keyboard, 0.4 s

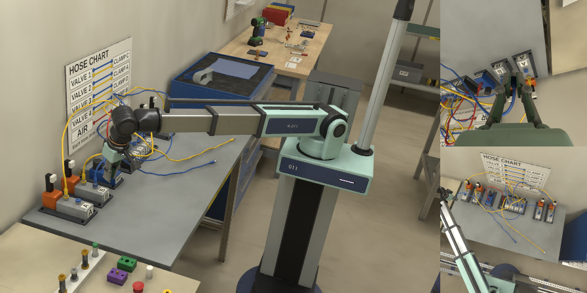R -264 823 1293, -21 96 17, -61 0 -79, 11. Base. Camera 1020, 6 46 88, 99 -12 0

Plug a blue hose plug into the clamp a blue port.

> a43 f36 w6 i6 q13 j12 x11
